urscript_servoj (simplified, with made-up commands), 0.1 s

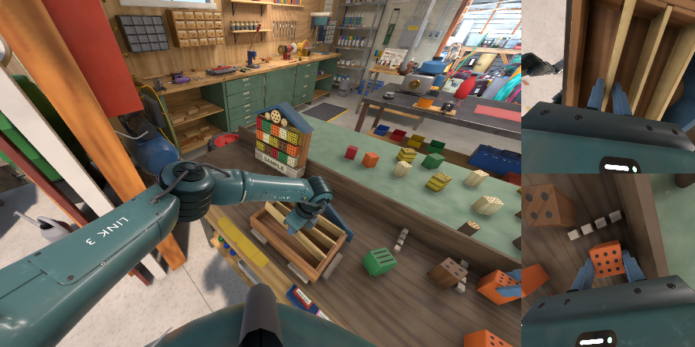R joints 66 95 -102 73 -62 52 -71, 295 -644 59, 17 13 -98, 59 -81 0, 48. L joints 79 -16 -109 57 -100 77 -59, 461 -108 58, 13 15 -98, 69 -72 -2, 17. Torso joints 469. Base. Head 0 40. Camera 115 0 586, 77 0 -64, 0 -100 0
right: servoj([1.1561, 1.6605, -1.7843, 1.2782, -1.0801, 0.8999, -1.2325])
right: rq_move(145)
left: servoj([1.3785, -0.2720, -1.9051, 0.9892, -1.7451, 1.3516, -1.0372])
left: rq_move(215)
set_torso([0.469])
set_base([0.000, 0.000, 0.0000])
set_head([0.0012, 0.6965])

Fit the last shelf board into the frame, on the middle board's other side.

right: servoj([1.1659, 1.6842, -1.7543, 1.3019, -1.1097, 0.9313, -1.2108])
right: rq_move(167)
left: servoj([1.4331, -0.2482, -1.8738, 1.0506, -1.7211, 1.3917, -1.0210])
set_base([0.000, 0.000, 0.0001])
